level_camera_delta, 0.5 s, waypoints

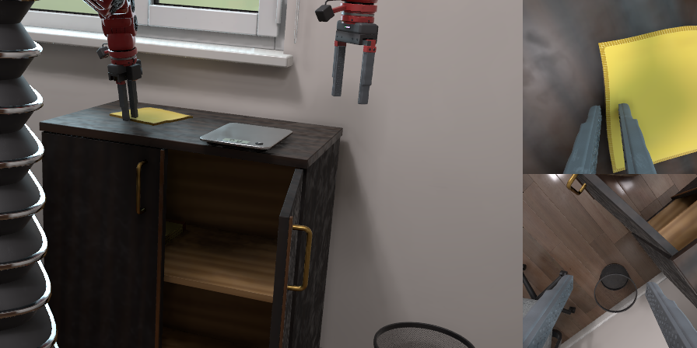R 186 197 1340, 0 100 0, -46 0 89, 80. L -315 348 1756, 10 99 14, 56 -17 81, 19. Camera 1144, 2 27 96, 100 -7 0

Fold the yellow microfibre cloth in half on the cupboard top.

R500500500500500500500 L505502508500500500487
